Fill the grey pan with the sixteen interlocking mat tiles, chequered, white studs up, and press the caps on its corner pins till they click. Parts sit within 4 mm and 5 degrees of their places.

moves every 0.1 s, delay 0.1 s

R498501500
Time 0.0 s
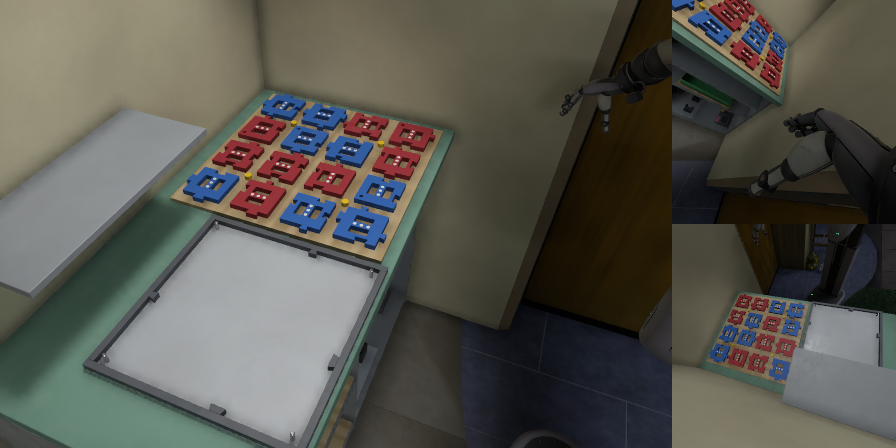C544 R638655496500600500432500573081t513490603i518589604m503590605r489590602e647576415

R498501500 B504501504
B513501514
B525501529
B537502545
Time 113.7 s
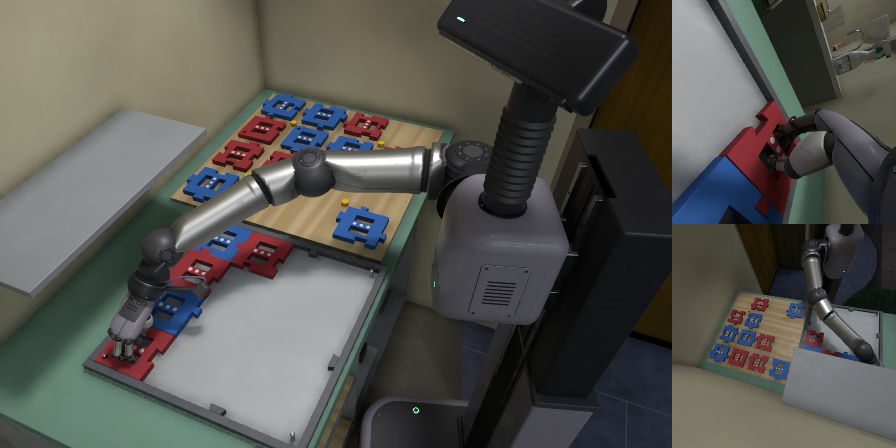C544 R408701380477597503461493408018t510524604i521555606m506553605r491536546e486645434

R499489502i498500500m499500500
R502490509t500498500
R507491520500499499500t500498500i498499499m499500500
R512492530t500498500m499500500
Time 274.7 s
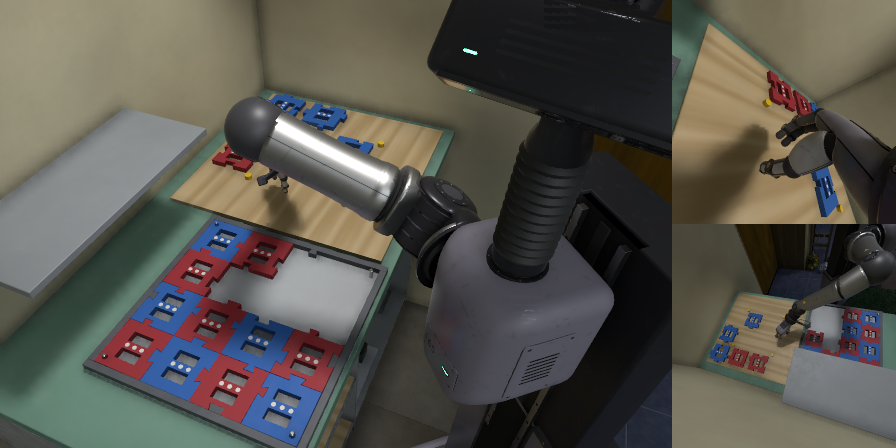C544 R470688486502599513460489591034t512513606i518560605m504559605r492534554e471601404

R531501523501524500500
R532501522501525500500
R533501521501525500500
R535502519500525500500
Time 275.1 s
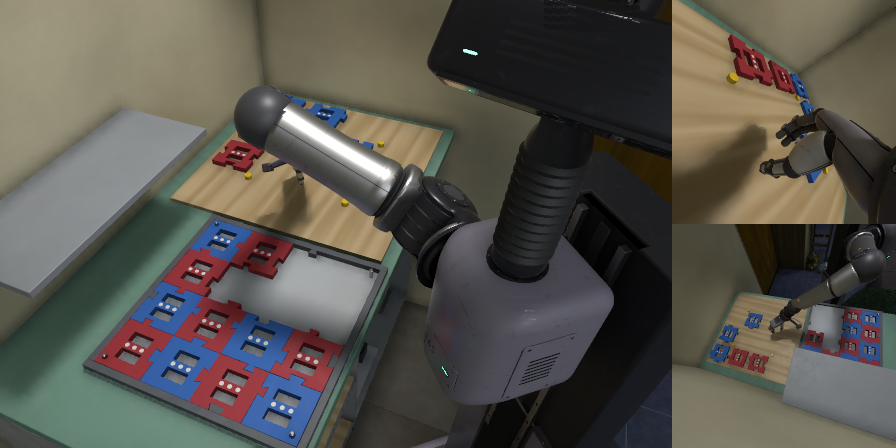C544 R479688493504599513483488598034t512513606i518560605m504559605r492534554e473600408

R535503517500524500500
R535503515500524499500
R535502513500524499500
R535501511500525499500
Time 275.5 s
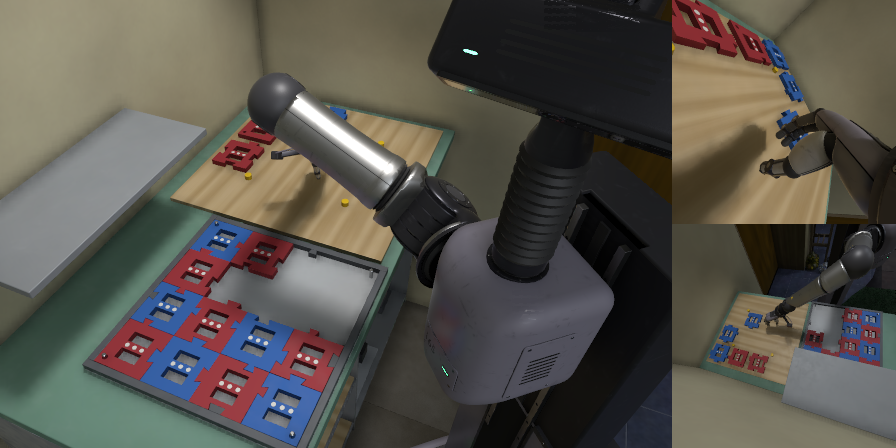C544 R492689499508599511513488598034t512513606i518560605m504559605r492534554e478598417

R535501509500525500500
R535500508501525500500
R535499506501524500500
R535499505500524499500
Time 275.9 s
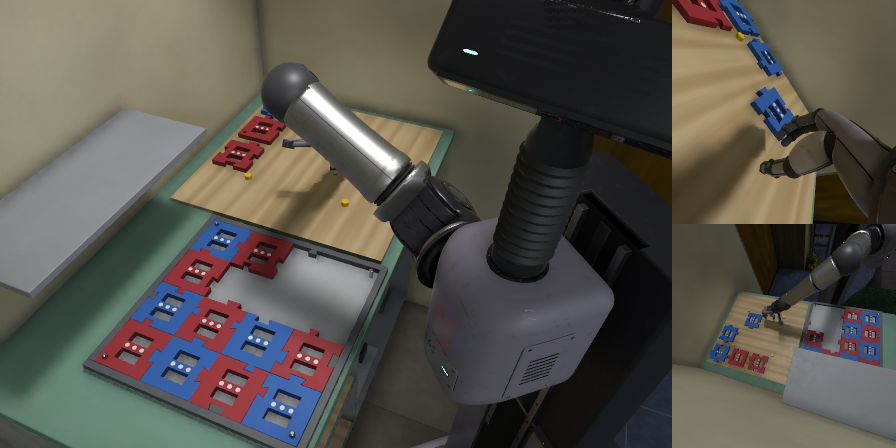C544 R504688502511599508540488591034t512513606i518560605m504559605r492534554e483598422

R534498504500524500500
R535499503500524500500
R532499502500523500500
R528500500500521499500e514497513
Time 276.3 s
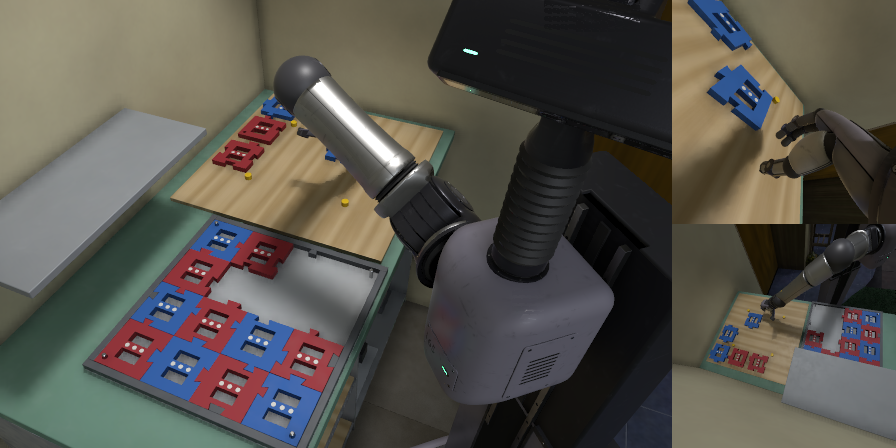C544 R515688503512599505563488577034t512513606i518560605m504559605r492534554e487598427

R522499499500518499500e512497510
R517499499500514499500
R511500499
R505500499500504500500
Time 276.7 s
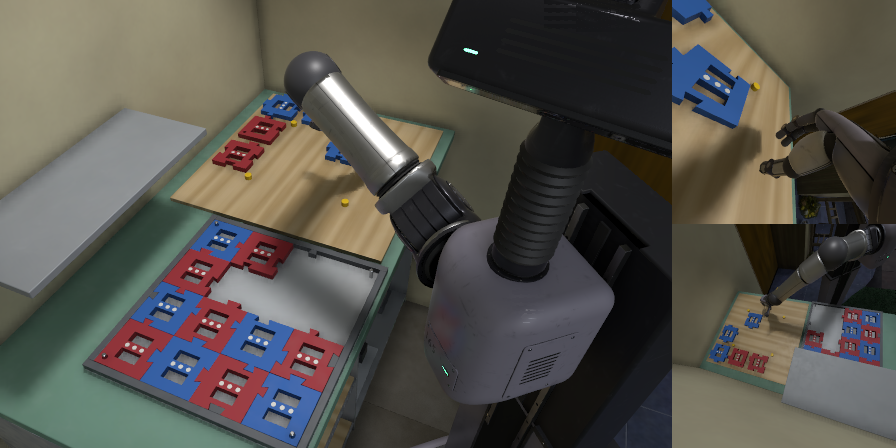C544 R522687503514599502575488565034t512513606i518560605m504559605r492534554e490598430

hold
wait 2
R499501499
hold
B498498502
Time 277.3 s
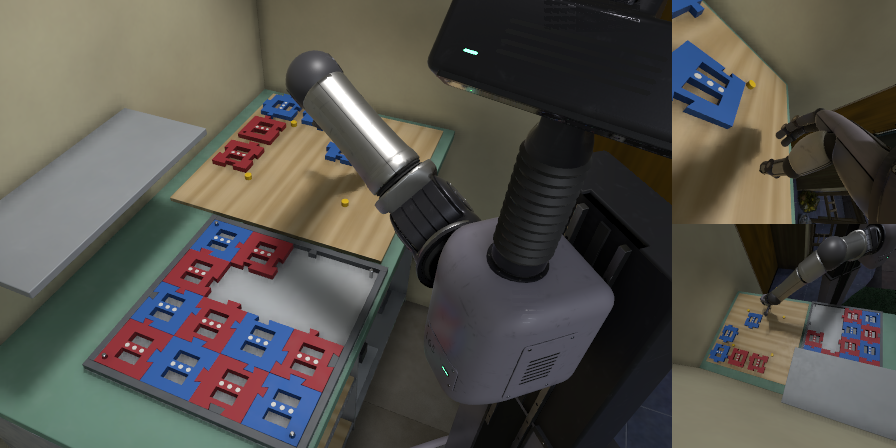C544 R523687503514599502576488564034t512513606i518560605m504559605r492534554e490598431

B491492508
B480482516
B470473524
B462465531
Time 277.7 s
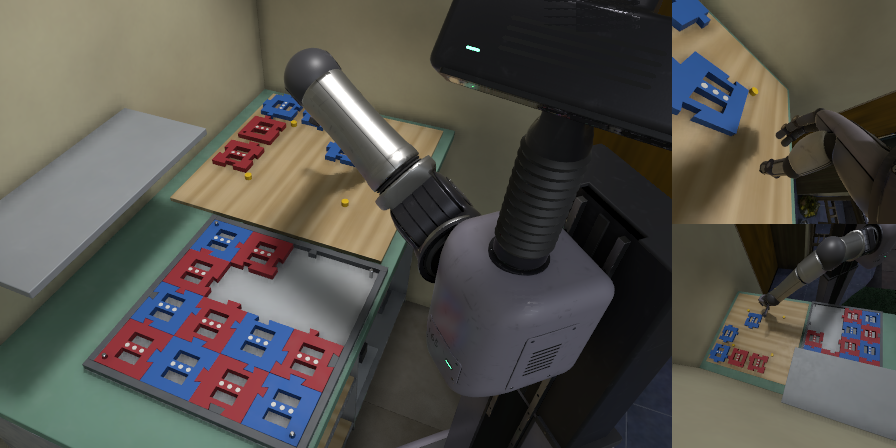C544 R520686509514599503573487567034t512513606i518560605m504559605r492534554e492597435

B457459537
B453456540
B452455540
B453456539
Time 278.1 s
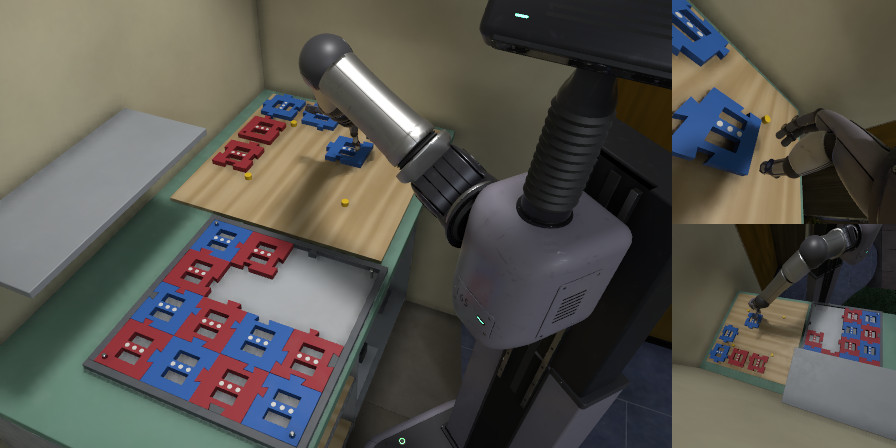C544 R519687526512599504566489574034t512513606i518560605m504559605r492534554e495598450

B457459536
B466467530
B475476523
B484485514
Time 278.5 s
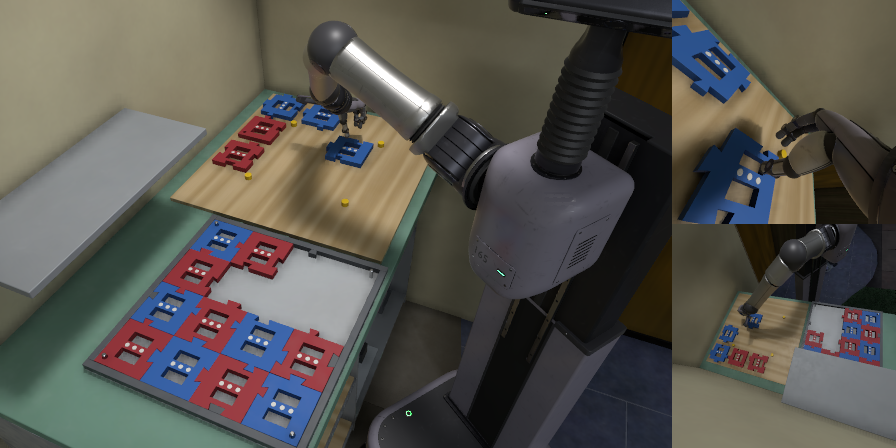C544 R510687539513599505559488580034t512513606i518560605m504559605r492534554e495598460

B492494507
B493495506
B484490513
B472481523
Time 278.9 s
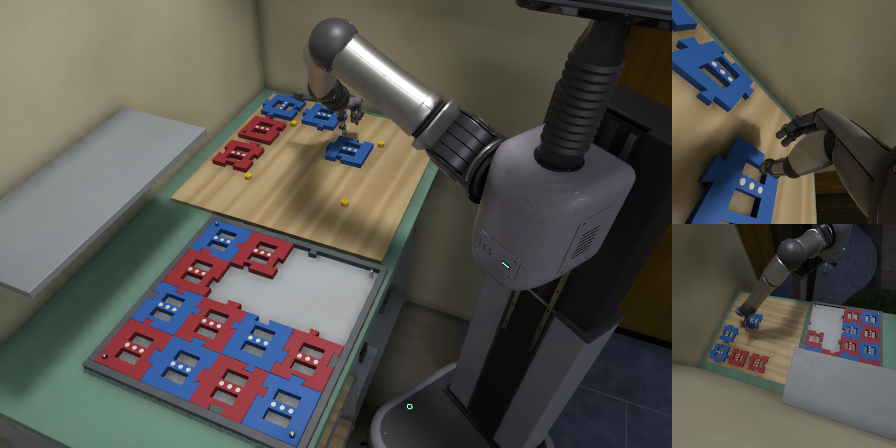C544 R508686541513599507557487581034t512513606i518560605m504559605r492534554e495598463

B462473533
B453465541
B444457548
B444458546
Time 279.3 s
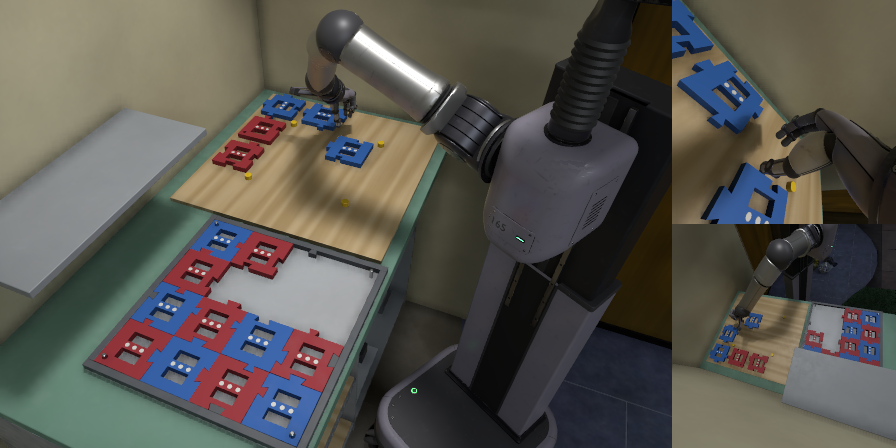C544 R502687554511599507547488587034t512513606i518560605m504559605r492534554e498599475

B448461545
B452464543
B457469538
B465475532
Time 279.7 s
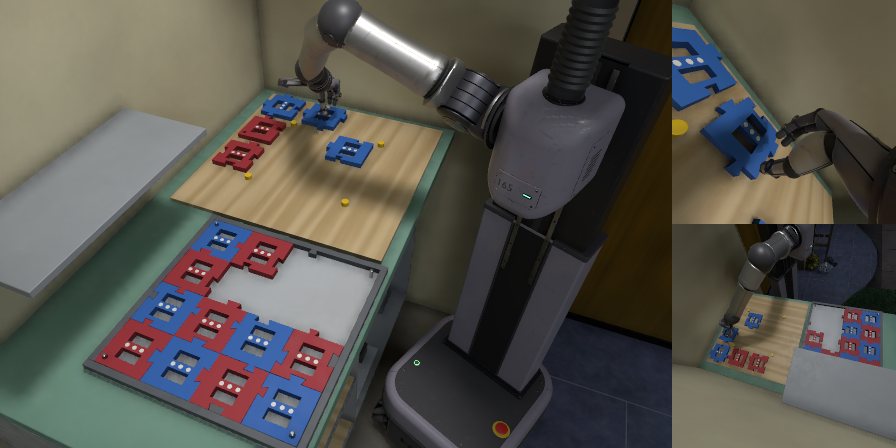C544 R493687566511599509537488592034t512513606i518560605m504559605r492534554e498598485

B474481524
B483488514
hold
hold
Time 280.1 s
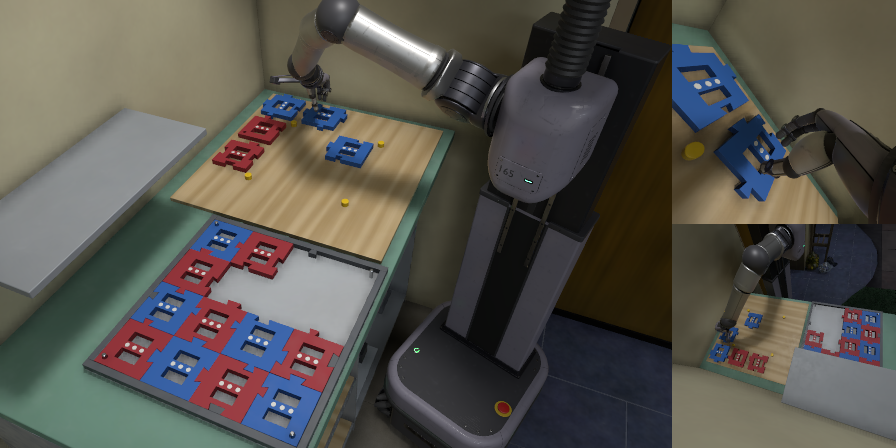C544 R488687571510599509531488594034t512513606i518560605m504559605r492534554e498599494

hold
hold
hold
hold
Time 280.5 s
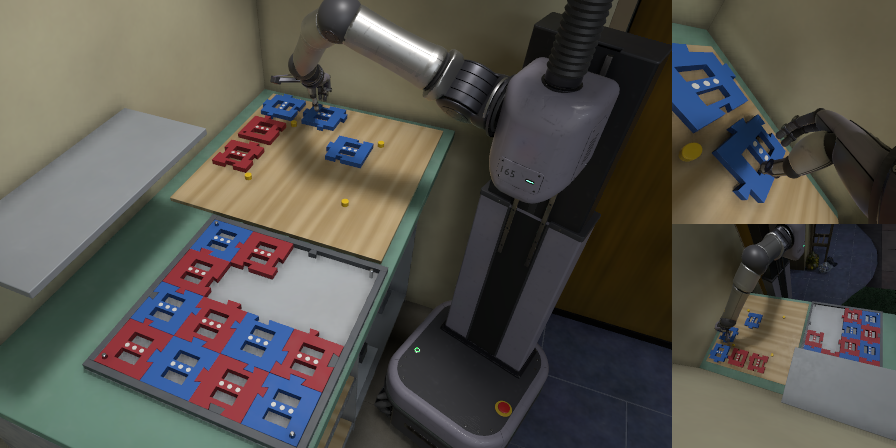C544 R488687571510599509531488594034t512513606i518560605m504559605r492534554e498599494

hold
hold
R498502500t500512499m500502500
Rt500516499
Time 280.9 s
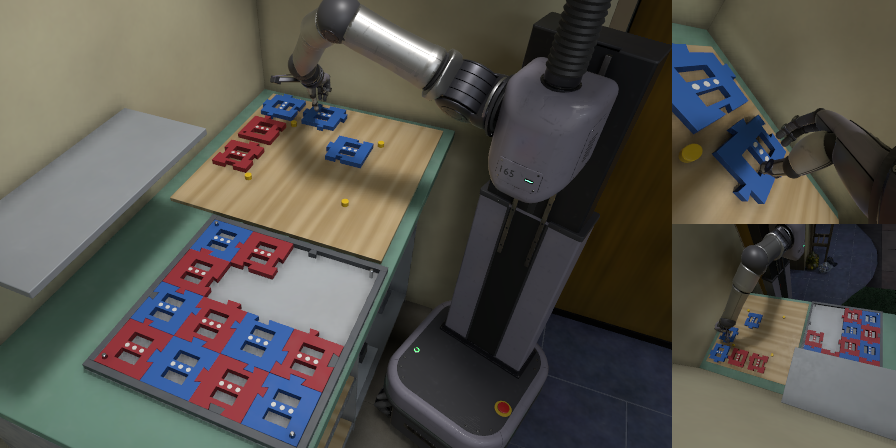C544 R488687571510599509531488594032t512516606i518560605m504559605r492534554e498599494

Rt500515498m500502500
hold
hold
hold
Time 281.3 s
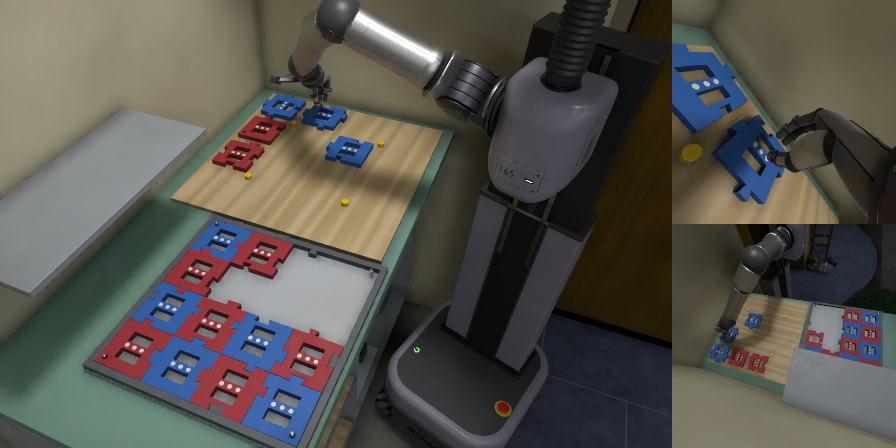C544 R488687571510599509531488594018t512530604i518560605m504561605r492534554e498599494

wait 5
R497503501
hold
hold
hold
hold
R502507504
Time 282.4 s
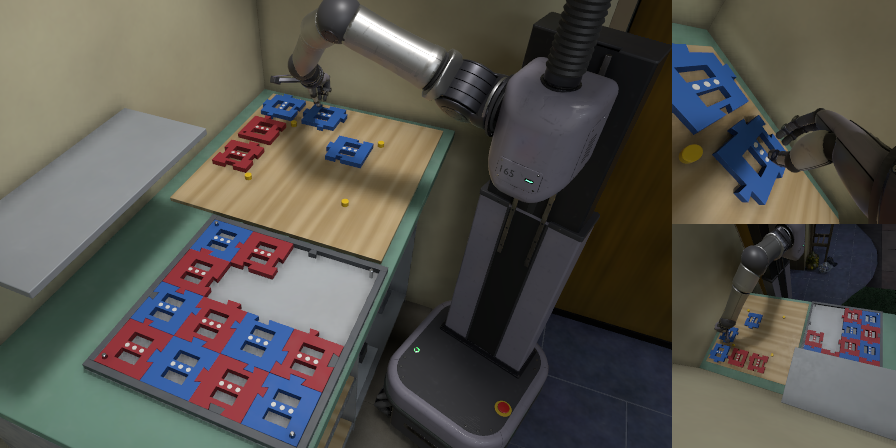C544 R488687571510599509531488594018t512530604i518560605m504561605r492534554e498599494

R507512506
R507518507
R504520505
R499519502
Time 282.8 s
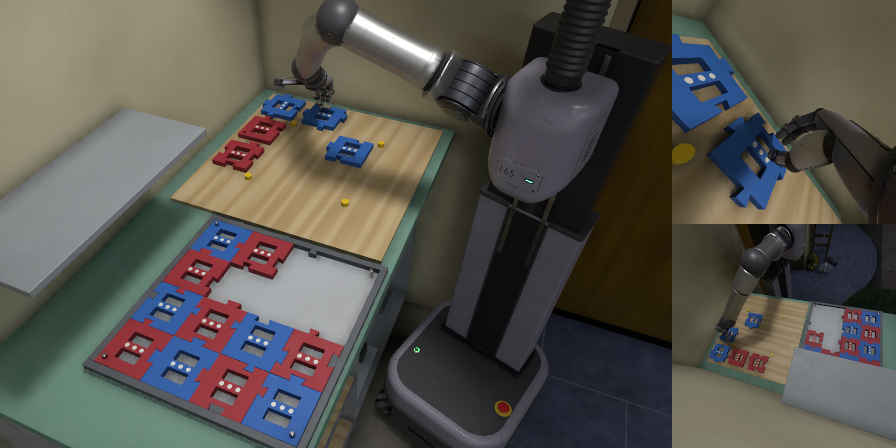C544 R490691573510599509531488594018t512530604i518560605m504561605r492534554e497602496

R498516501
hold
hold
R498504500
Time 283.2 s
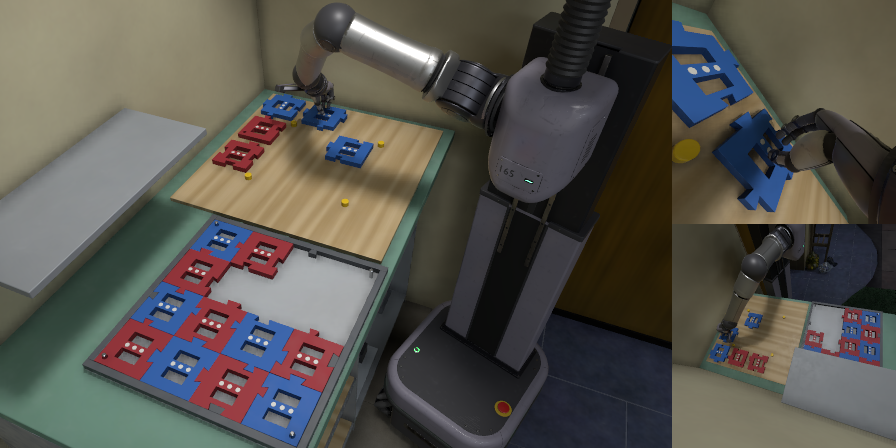C544 R491694573510599509531488594018t512530604i518560605m504561605r492534554e496605496

hold
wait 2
R499507499500501500500
R499511498
R499514498
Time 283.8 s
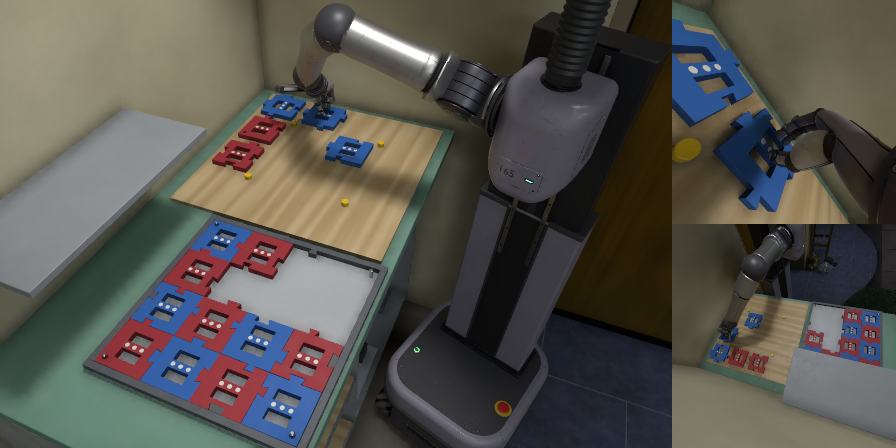C544 R491695573510599509532488594018t512530604i518560605m504561605r492534554e496606496

R498514499500500499500
R498514500
R498512500
R498509500
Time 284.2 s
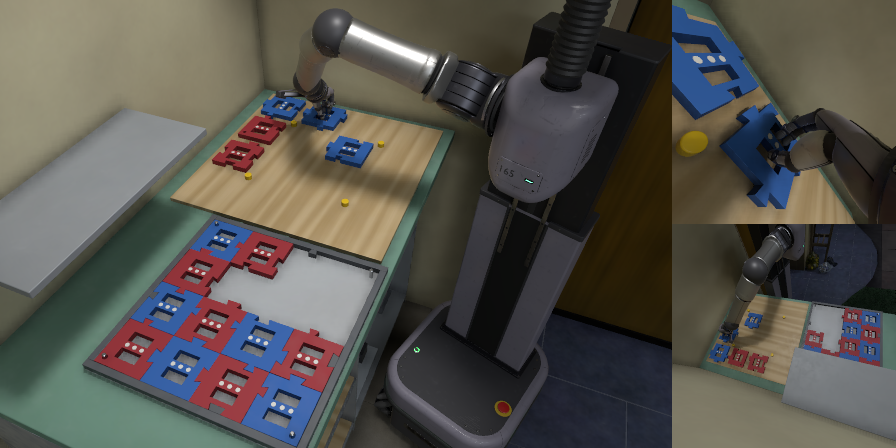C544 R491699572510599509532488594018t512530604i518560605m504561605r492534554e496608497

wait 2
Rt501500501
Rt501501500
Rt502502500
Rt503503500i500494500m500492500
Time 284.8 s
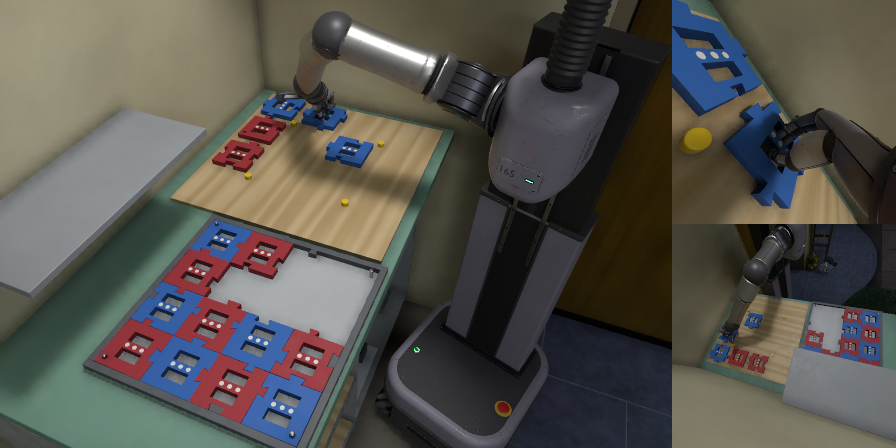C544 R491700572511599509532488594017t512531604i518561605m504561605r492534554e495609497

Rt504512496
Ri500494501m500493500
Ri499494500m500491498
Rt503511497i499493500
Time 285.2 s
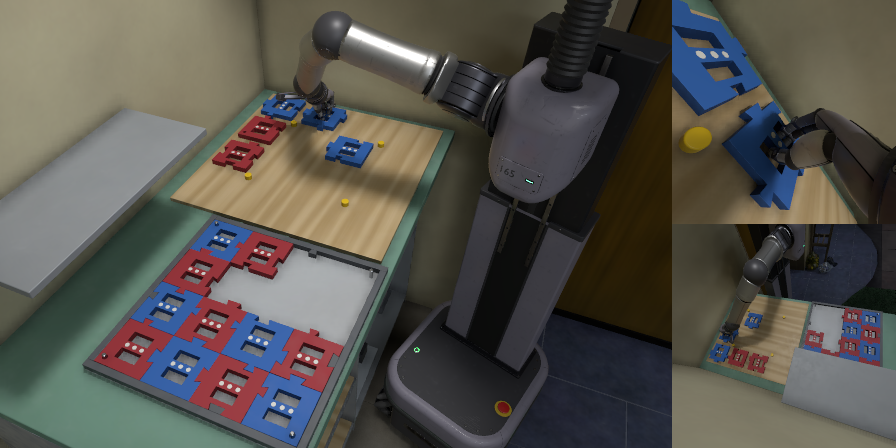C544 R491700572511599509532488594012t513533604i518558606m503557606r492534554e495609497

Ri499492499
hold
Rt502512496
hold
Rt501512496
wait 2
R498501501
R498496501
R498489501
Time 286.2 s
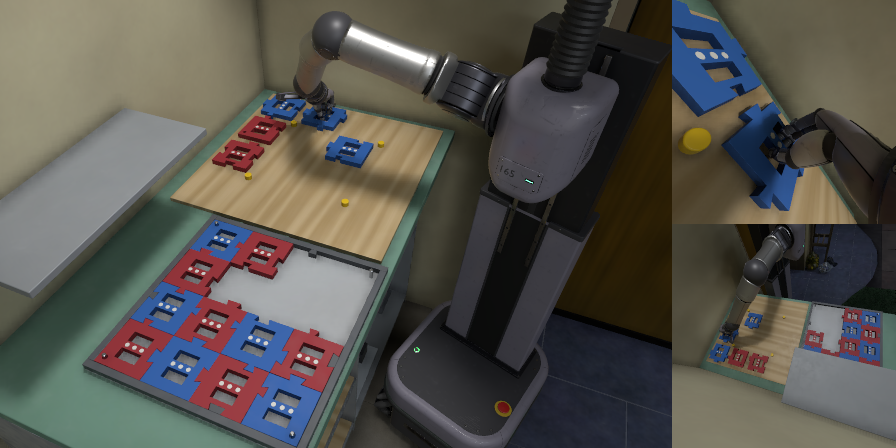C544 R491700572511599509532488594011t513532605i517556607m503556607r492534554e495608497

R497483501
R493484498500497500500
R486488495500493500500
R479491491500488500500
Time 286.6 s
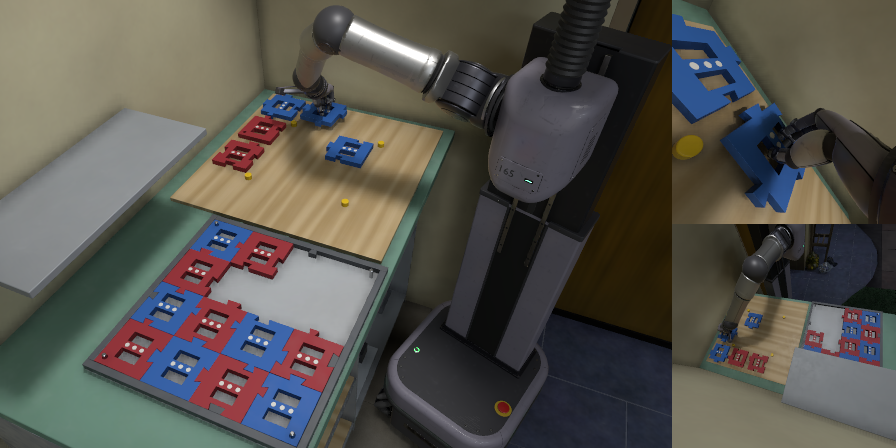C544 R490694572510599509531488594011t514532605i517557607m503555606r492534554e496604495

R473492487500484500500
R469493484500481500500
R465494482500478500500
R463497479500477500500
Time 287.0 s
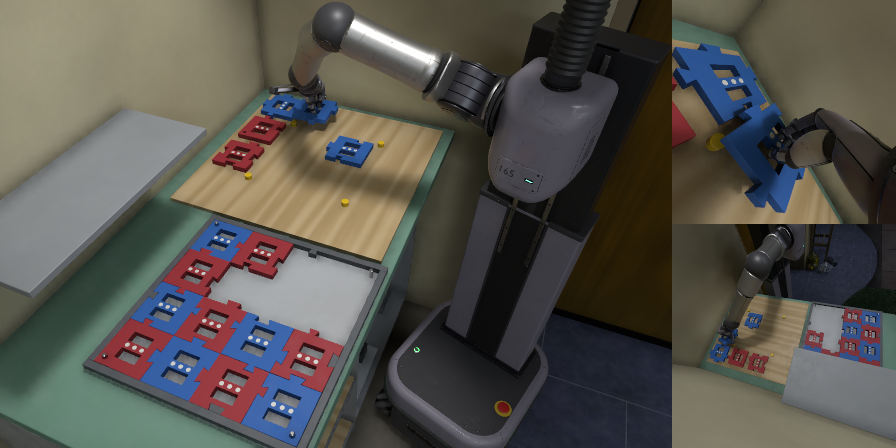C544 R482691568508599511513488598011t514532605i517557607m503555606r492534554e496602490

R463499477500476500500
R463499474500477500500
R462499472500476500500
R463500469500476500500
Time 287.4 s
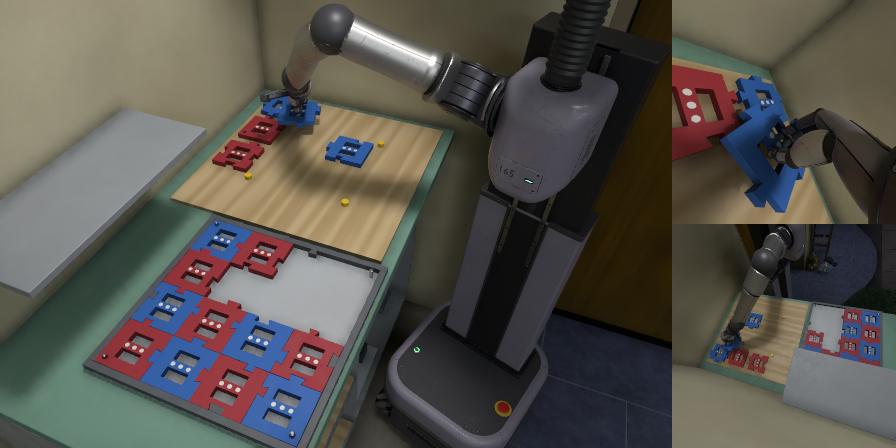C544 R471690561505599513487488598011t514532605i517557607m503555606r492534554e495601484

R463502466500476500500
R464502465500476500500
R465501464499477500500
R468501464499477500500
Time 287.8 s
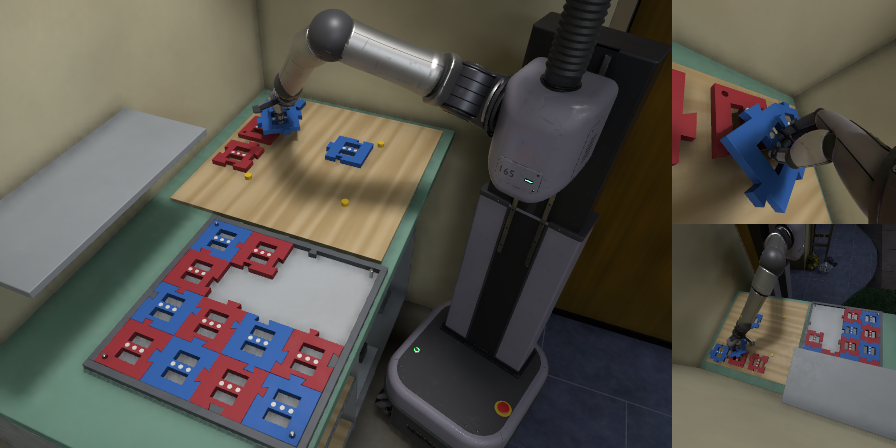C544 R459690550501599514462488591011t514532605i517557607m503555606r492534554e494601477

R470501464499476500500
R471501463500476500500e503496469
R469501461500476500500
R470501458500476500500
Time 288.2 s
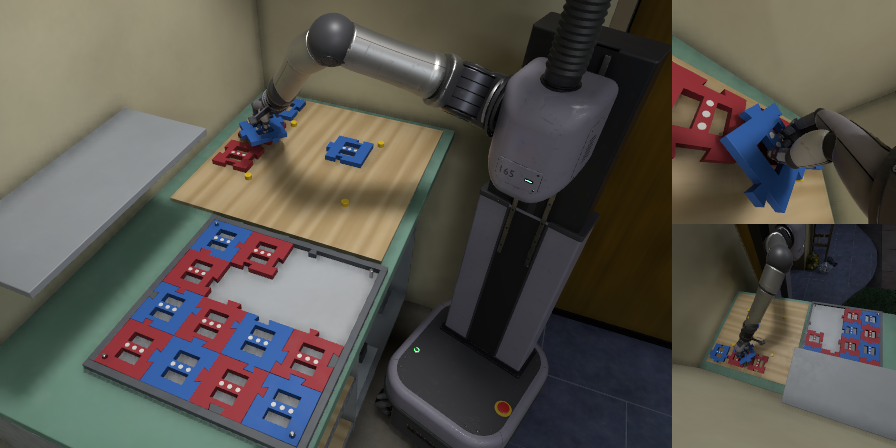C544 R450689538498599513439488578011t514532605i517557607m503555606r492534554e494601470

R472502456499477500500
R474502455499476500500
R476502455499476500500
R477502453499476500500e507498469
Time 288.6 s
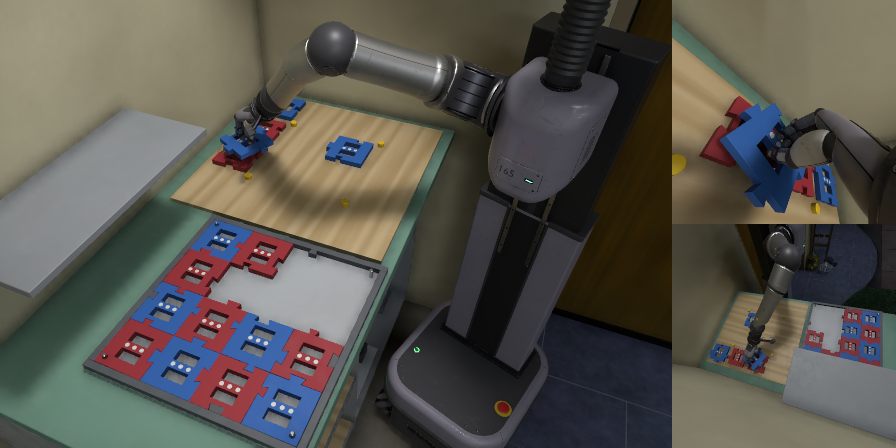C544 R441689524494599512420488559011t514532605i517557607m503555606r492534554e495601464

R479502452500476500500e508498469
R481503451500476500500e509498469
R484503451500477500500e510497472
R486503452499477500500
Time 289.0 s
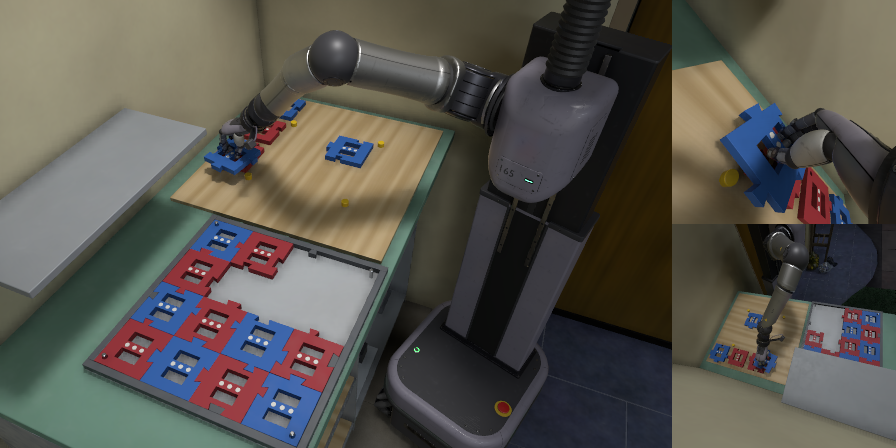C544 R435689508491599510407488536011t514532605i517556607m503555606r492534554e496603457

R487503451499476500500
R489501449499476500500
R490500447500476500500
R493499447500476500500
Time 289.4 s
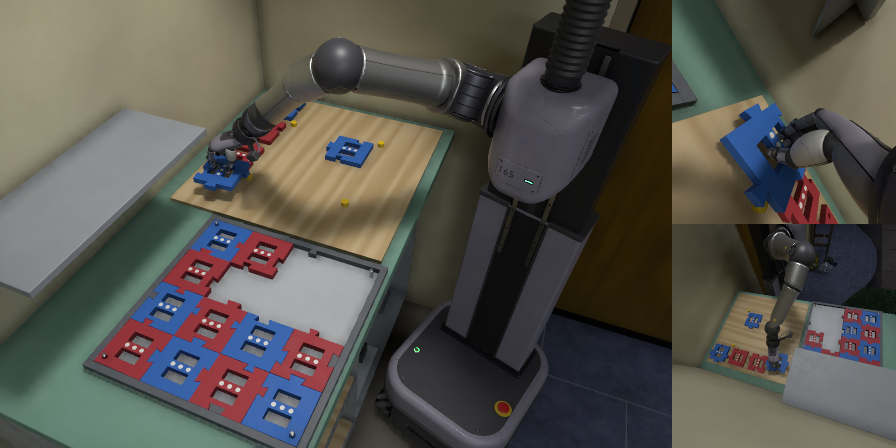C544 R432690492489599506401488510011t514532605i517556607m503555606r492534554e498602452

R495500447500476500500
R497501448499477499500e513492478
R498502449499477499500e513493479
R500502449499476499500
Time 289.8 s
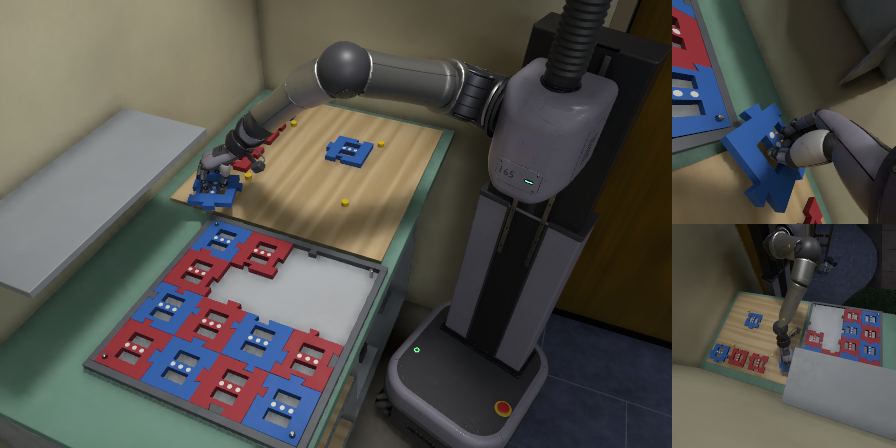C544 R431689475488599503402488484011t514532605i517556607m503555606r492534554e500602446

R502502451500476500500
R505503452500476500500
R507503452499476500500
R510504452499476499500
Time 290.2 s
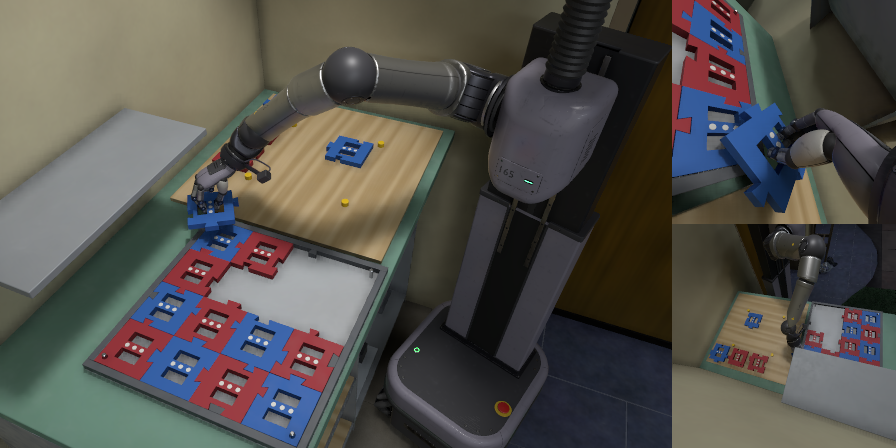C544 R432689459487599500410488459011t514532605i517556607m503555606r492534554e502602443

R512503452499476499500
R514503454500477499500
R515503456500477499500
R516504457500476500500
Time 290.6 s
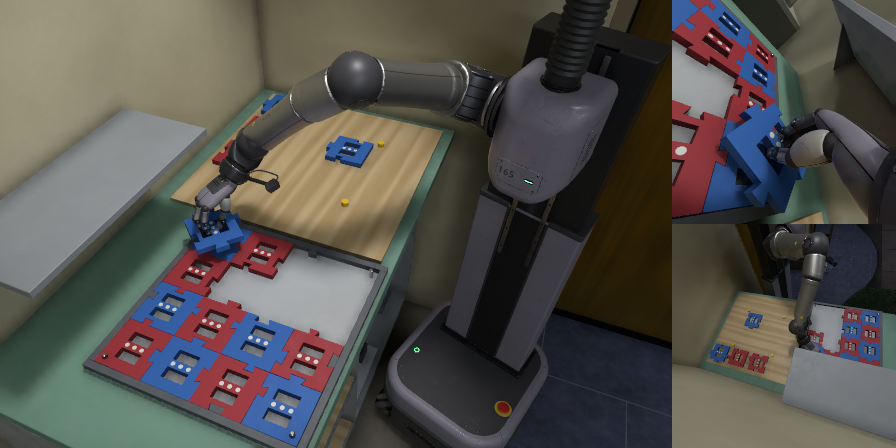C544 R437690444489599496424489436011t514532605i517556607m503555606r492534554e505602439

R517504459500476500500
R518506459500476499500
R519506460499477499500
R519508463499478499500
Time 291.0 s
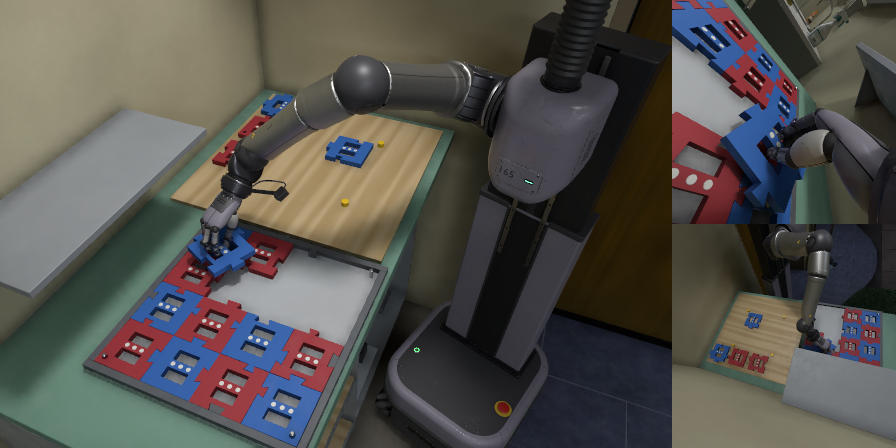C544 R443691430490599494443489418011t514532605i517556607m503554606r492534554e507603435

R518510467499480499500
R515510474500483499500
R512509480500486500500
R507509488500491500500t500513496
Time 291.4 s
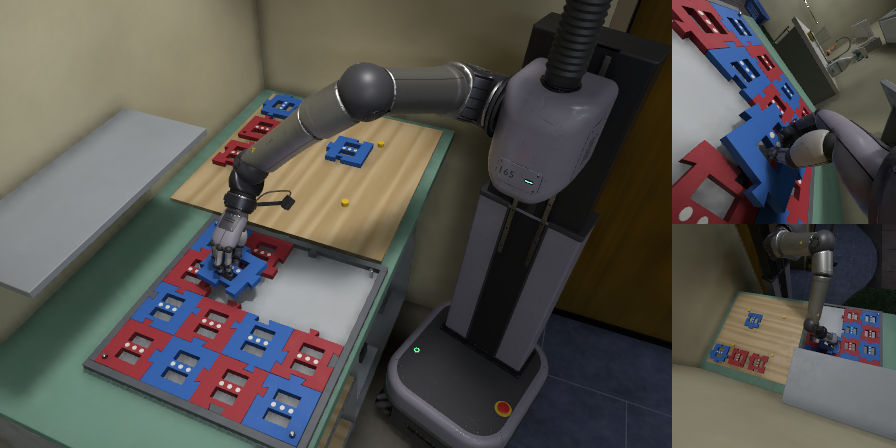C544 R449693420493599491463489408011t514532605i517556607m503554606r492534554e508604433

R502509495t499513496e508499491
R499508499
R497507500
hold
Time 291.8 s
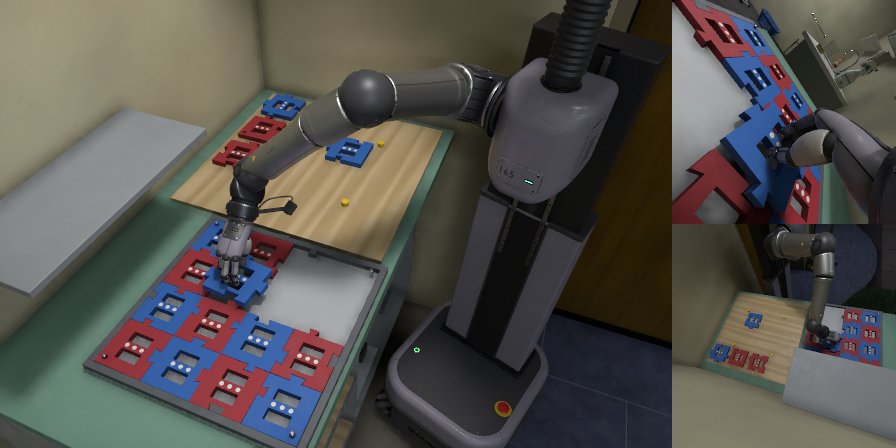C544 R451695418493599491468489406011t514532605i517556607m503555606r492534554e508607432

hold
R498502499
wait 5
R498502499
hold
hold
R498502499500498498500
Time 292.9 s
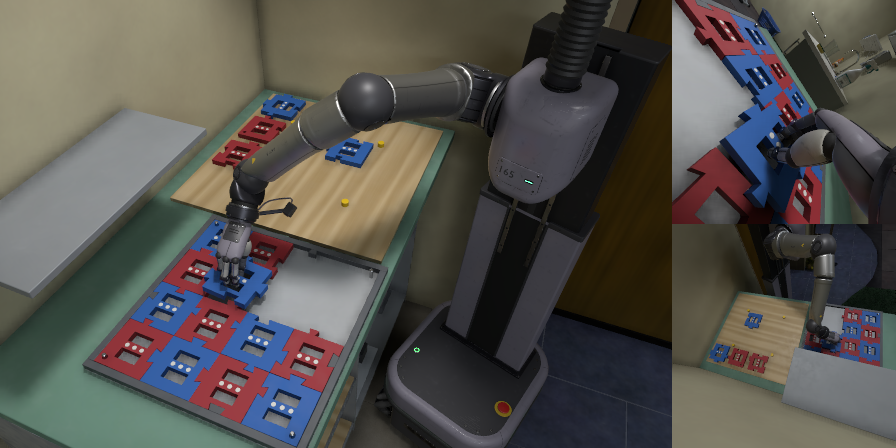C544 R451696418493599491468489406011t514532605i517556607m503555606r492534554e508607432

R497502499500496496500
R497503499500495495500
R497504499501495494500
hold
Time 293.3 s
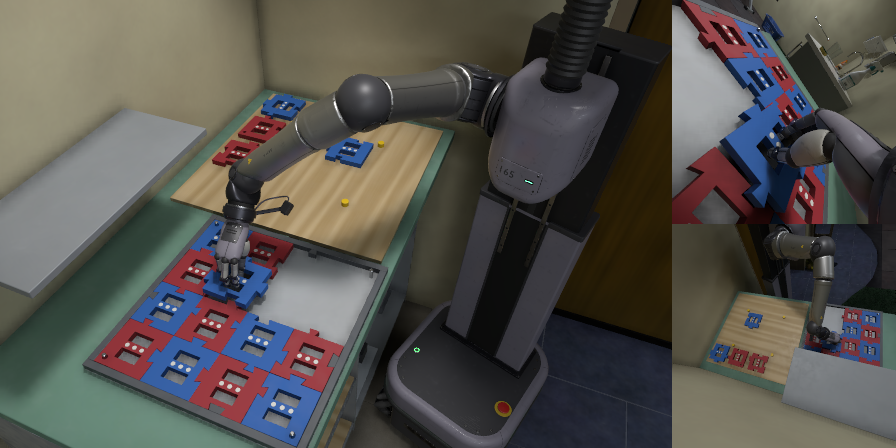C544 R451696418498600491472491405011t514532605i517556607m503555606r492534554e506609433

R498503499
R498503500500499499500
hold
hold
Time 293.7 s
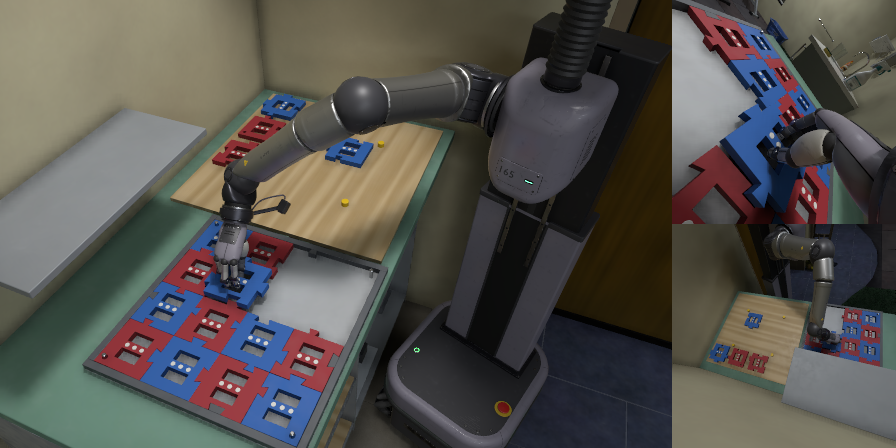C544 R451697418500600491473492404011t514532605i517556607m503555606r492534554e506609433

hold
R497502499
hold
R497503499
R497503499
R497504499
hold
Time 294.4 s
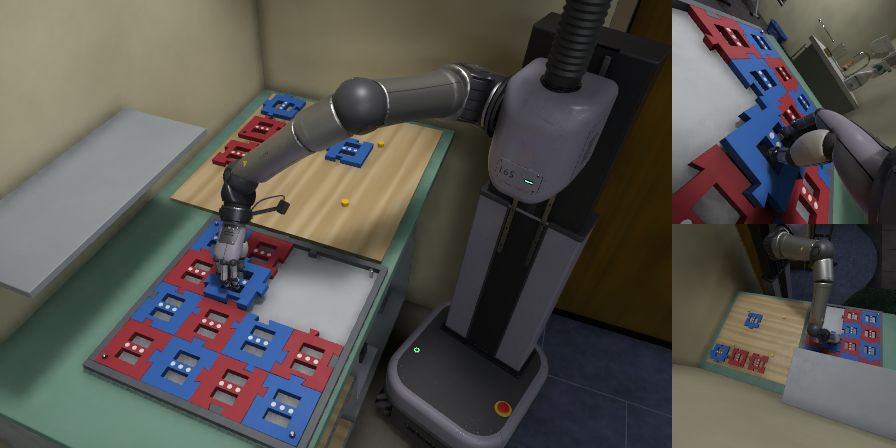C544 R450697418500600491474492404011t514532605i517556607m503555606r492534554e505610433

hold
R498503500
hold
hold
